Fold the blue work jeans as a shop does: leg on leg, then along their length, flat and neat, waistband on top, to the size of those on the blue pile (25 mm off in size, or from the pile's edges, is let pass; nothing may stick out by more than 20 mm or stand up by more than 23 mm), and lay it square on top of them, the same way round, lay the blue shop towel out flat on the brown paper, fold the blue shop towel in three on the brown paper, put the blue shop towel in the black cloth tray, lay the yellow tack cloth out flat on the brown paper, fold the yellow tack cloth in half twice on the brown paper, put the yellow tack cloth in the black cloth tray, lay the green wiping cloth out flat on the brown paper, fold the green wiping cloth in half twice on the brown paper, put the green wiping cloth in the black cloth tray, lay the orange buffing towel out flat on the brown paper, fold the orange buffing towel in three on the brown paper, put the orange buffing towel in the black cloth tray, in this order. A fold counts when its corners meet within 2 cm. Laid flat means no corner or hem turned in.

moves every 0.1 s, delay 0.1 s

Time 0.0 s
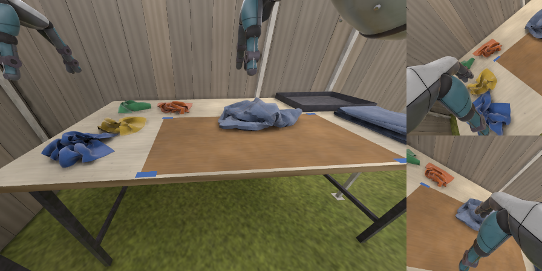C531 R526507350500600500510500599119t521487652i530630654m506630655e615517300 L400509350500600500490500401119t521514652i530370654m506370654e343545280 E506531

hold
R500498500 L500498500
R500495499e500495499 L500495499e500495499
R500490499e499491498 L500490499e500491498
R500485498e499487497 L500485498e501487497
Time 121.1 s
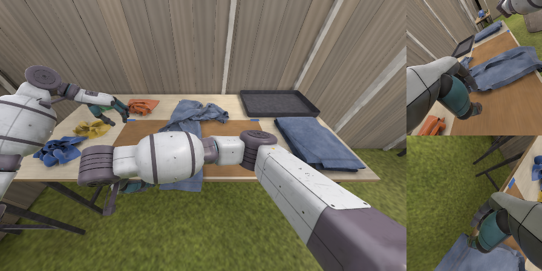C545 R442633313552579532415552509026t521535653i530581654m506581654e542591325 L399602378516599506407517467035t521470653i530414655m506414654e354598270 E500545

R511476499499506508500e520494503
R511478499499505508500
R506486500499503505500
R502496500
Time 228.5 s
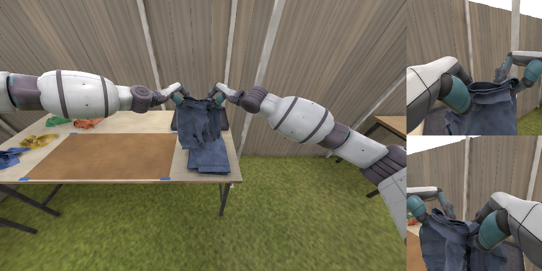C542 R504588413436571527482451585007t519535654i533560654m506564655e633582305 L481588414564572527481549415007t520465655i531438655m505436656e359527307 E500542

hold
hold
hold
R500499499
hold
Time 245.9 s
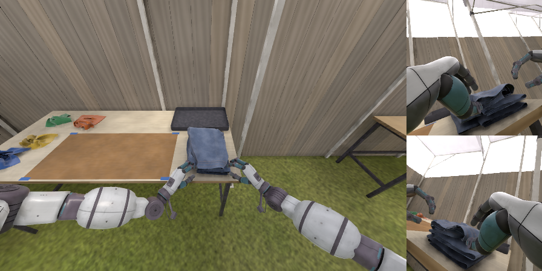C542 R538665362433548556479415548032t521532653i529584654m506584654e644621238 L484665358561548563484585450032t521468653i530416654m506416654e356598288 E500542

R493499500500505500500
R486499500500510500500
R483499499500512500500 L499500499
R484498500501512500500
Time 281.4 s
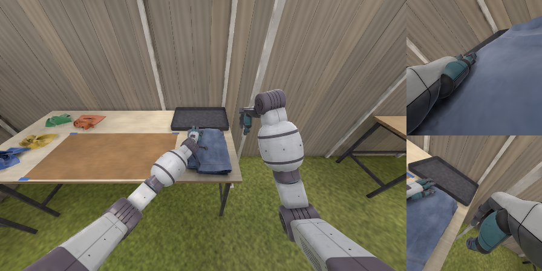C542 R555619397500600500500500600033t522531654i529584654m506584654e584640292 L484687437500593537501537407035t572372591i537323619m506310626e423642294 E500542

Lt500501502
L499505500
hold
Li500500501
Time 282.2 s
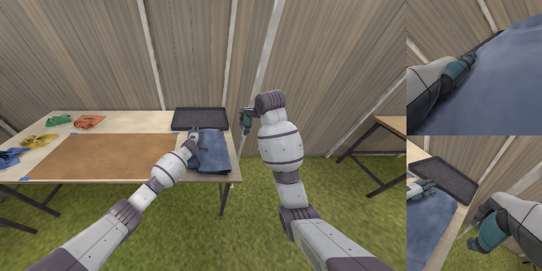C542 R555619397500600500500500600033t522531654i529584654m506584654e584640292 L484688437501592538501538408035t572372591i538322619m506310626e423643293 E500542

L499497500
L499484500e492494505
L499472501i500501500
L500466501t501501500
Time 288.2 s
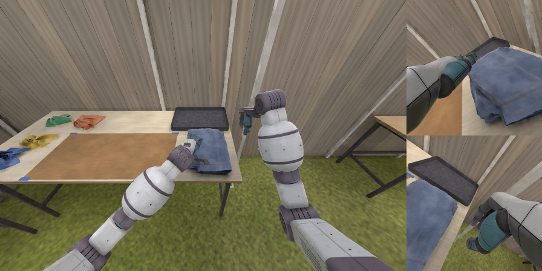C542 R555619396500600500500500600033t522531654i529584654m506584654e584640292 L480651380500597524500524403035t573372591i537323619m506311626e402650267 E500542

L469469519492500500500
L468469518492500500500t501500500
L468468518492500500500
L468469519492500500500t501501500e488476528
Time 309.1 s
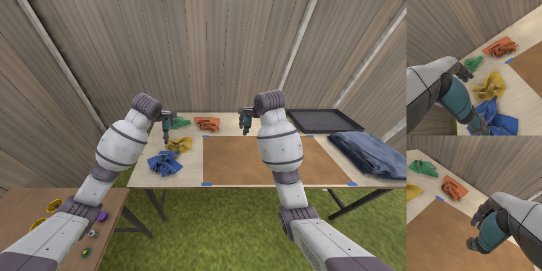C542 R552620396500600500500500600034t521531653i529584654m506585654e582641291 L449624396500600500500500400119t521512652i530372654m506370654e389630291 E500542

R458515487 L458513488t500488500i500511500m500511500
R460516488 L461514488t500490500i500510500m500511500
R462518488e498504494 L462514488t500490500i500511500m500511500
R462517488e501502496 L462513488t500489500i500511500m500511500
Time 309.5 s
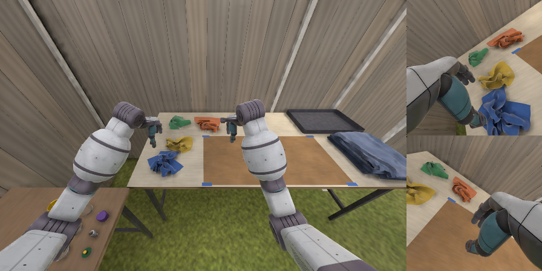C542 R535627391500600500500500600046t521525653i529591654m506591654e575646287 L432630391500600500500500400089t521495653i530388655m506383654e379631279 E500542

R462515489e493504497 L462513489t500489500i500511500m500511500
R460516489e498501500 L461514488t500490500i500511500m500511500
R459516489e497501500 L460514488t500491500i500510500m500511500
R461515489e497499502 L461513489t500493500i500505500m500511500
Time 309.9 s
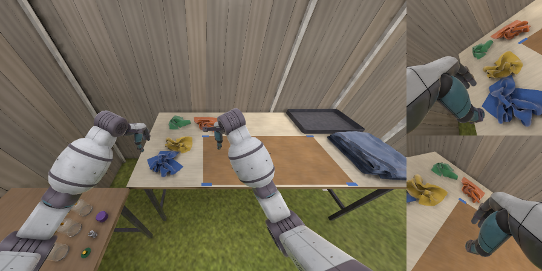C542 R517635385500600500500500600046t521525653i529591654m506591654e574647286 L415636385500600500500500400063t521482653i530402655m506397654e368629265 E500542

R462517488e497499503 L462514488t500499500i500504500m500505500
R462516488e493500502 L462513488t500498500m500505500
R460516488e495497506 L461513489i500503500m500501500
R460516488e494496507 L461514489t500494499i500505499m500502499
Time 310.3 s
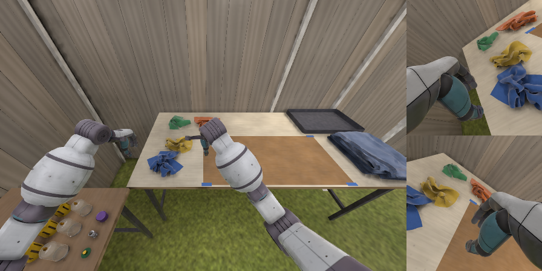C542 R500642380501600500500500600046t521525653i529591654m506591654e571647287 L398642380500600500500500400050t521477653i530408655m506406654e360626253 E500542

R465515489e498494510 L463513489t500499500i501500500m500501500
R478509493e501494509 L477508493i500499500
hold
Li500499500
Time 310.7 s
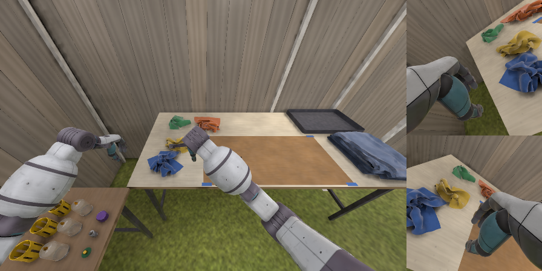C542 R486647376501600500500500600046t521525653i529591654m506591654e571644291 L383647376501600500500500400045t521475653i530410654m506408654e355623244 E500542

hold
hold
R499500500
R499499500
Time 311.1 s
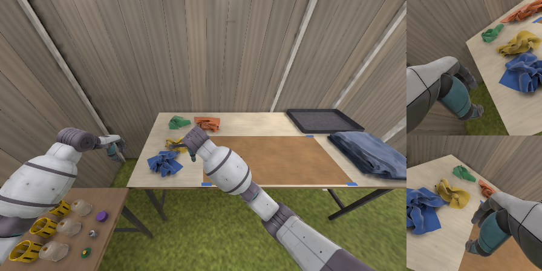C542 R485648376500600500500500600046t521525653i529591654m506591654e570644291 L383647376500600500500500400046t521475653i530409654m506409654e355623243 E500542

R499498499500501500500
hold
hold
hold
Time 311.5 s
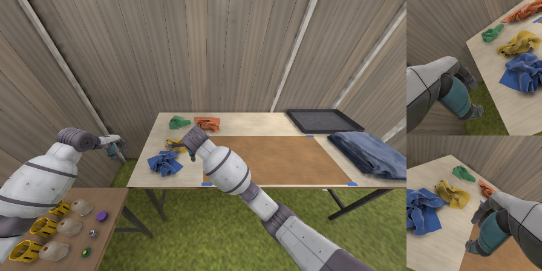C542 R485647376500600500501500600046t521525653i529591654m506591654e570645291 L383647376500600500500500400046t521475653i530409654m506409654e355623243 E500542

R492507503500493499500t500503500m500499500
R484514507501485499500t500505500i500496500m500496500
R482517509501483499500m500495500
R482517509501483500500i500496500 L500500500
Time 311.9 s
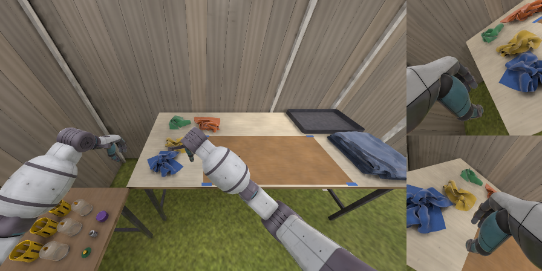C542 R481651378502600501487500599041t522528653i529590654m506589654e571644292 L383647376500600500500500400046t521475653i530409654m506409654e355623244 E500542

R482517508501483500500t500503499i501500500m500499500
R482517507501483500500t500506499i500498500m500499500
R482517508501483500500t500499500i500501500m500501500e505494508
R482517509501483501500t500501500i500498500m500499500
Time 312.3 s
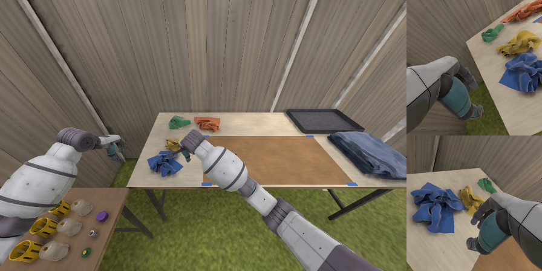C542 R473658381503600502462499593034t522533653i530587654m506586654e571642294 L383647376500600500500500400046t521475653i530409654m506409654e355623243 E500542

R483517508501483500500t500497500i500499500m500500501
R483516508501483500500t500498500m500499500
R482516508501483500500
R483517508500484500500
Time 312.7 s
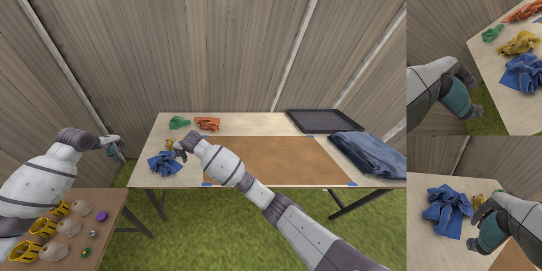C542 R465666385503600504440499580036t521530653i530586654m506586655e572639298 L383647376500600500500500400046t521475653i530409654m506409654e355623243 E500542

R485518507500486501500
R488520506501488501500m500501500
R493524503501493501500
R498525501
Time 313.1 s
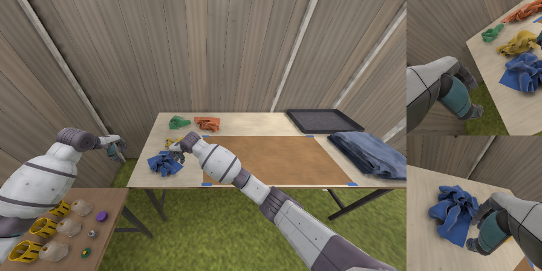C542 R459674388503600505425499567036t521530653i530586654m506586654e569636302 L383647376500600500500500400046t521475653i530409654m506409654e355623243 E500542

R500521500500499500500
R500515500
R500511500
R500509499
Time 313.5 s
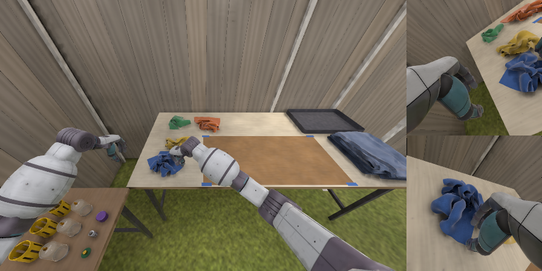C542 R459682388503600505424499565036t521530653i530586654m506587654e568638300 L383647376500600500500500400046t521475653i530409654m506409654e355623243 E500542

R500504500
hold
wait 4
R501500500
hold
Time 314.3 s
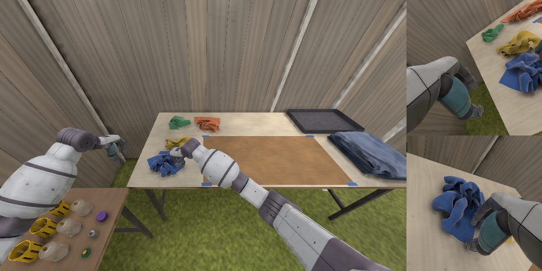C542 R459684388503600505424499566036t521530653i530586654m506587654e568638300 L383647376500600500500500400046t521475653i530409654m506409654e355623243 E500542

hold
hold
R499500501501500502500
R499501501503500503500
R500501500502500502500
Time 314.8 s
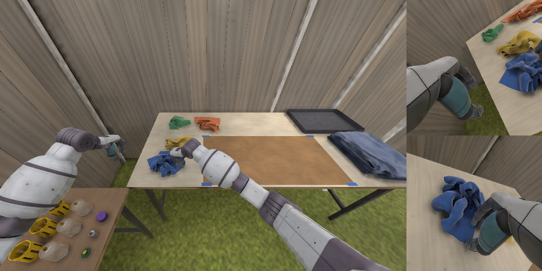C542 R459684388501600506424497566036t521530653i530586654m506587654e569639299 L383647376500600500500500400046t521475653i530409654m506409654e355623243 E500542

hold
hold
hold
hold
Rt500503500i500498500m500496500
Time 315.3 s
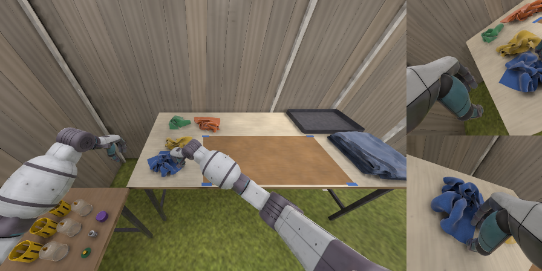C542 R459684388500600508425495565037t521530653i530586654m506587654e569639298 L383647376500600500500500400046t521475653i530409654m506409654e355623243 E500542

Rt500504500i500496500m500495500
Rm500495500
Rt500503500i500496500m500495500
Rt500503500i500496500m500495500
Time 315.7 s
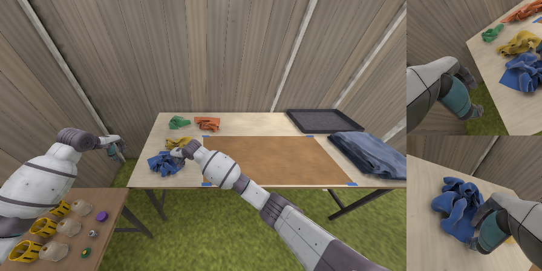C542 R459684388500600508425495565029t521533653i530582654m506582654e569639298 L383647376500600500500500400046t521475653i530409654m506409654e355623243 E500542

Rt500503500i500496500m500495500
Rt500503500i500496500m500495500
Rt500504500i500496500m500495500
Ri500496500m500495500
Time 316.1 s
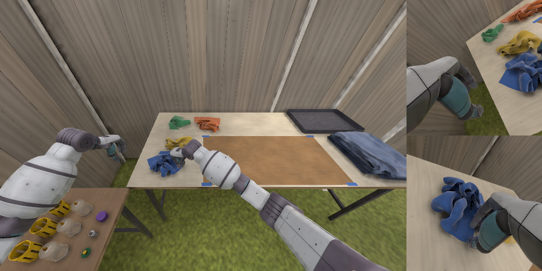C542 R459684388500600508425495565021t521536653i530578654m506575655e569639298 L383647376500600500500500400046t521475653i530409654m506409654e355623243 E500542

Rt500504500i500496500m500495500
Rt500504500i500496500m500495500
Rt500504500i500496500m500495500
Rt500504500i500495500m500495500
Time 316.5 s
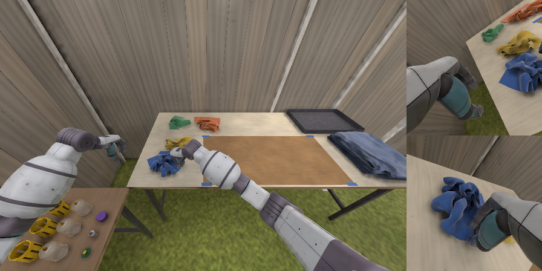C542 R459684388500600508425495565011t521540653i530573655m506569655e569639298 L383647376500600500500500400046t521475653i530409654m506409654e355623243 E500542

Rt500505500i500495500m500495500
Rt500505500i500494500m500494500
Rt500505500i500494500m500495500
Rt500505500i500493500
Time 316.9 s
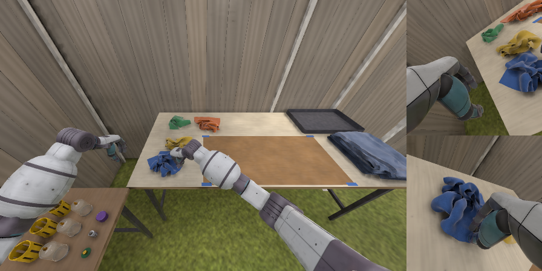C542 R459684388500600508425495565001t521544653i530568655m506563655e569639298 L383647376500600500500500400046t521475653i530409654m506409654e355623243 E500542

Rt500506500i500493499
Rt500506500
Rt500506500
Rt500507499
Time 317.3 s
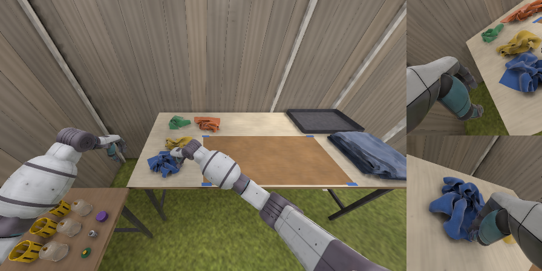C542 R459684388500600508425495565000t521549654i530563655m506561655e569639298 L383647376500600500500500400046t521475653i530409654m506409654e355623243 E500542

Rt501509497i500494498m500497498
Rt502518493i499487495m501494497
Rt504526489i499481492m501491495
Rt504527489
Ri500482492
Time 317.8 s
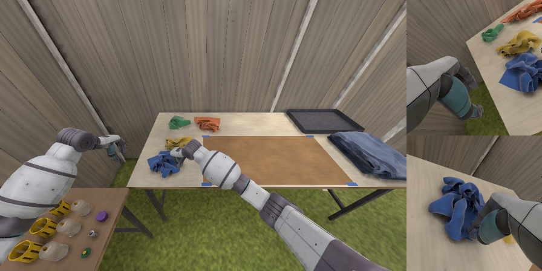C542 R459684388500600508425495565000t520551653i528561654m506560654e569639298 L383647376500600500500500400046t521475653i530409654m506409654e355623243 E500542

Rt506527489
hold
hold
hold
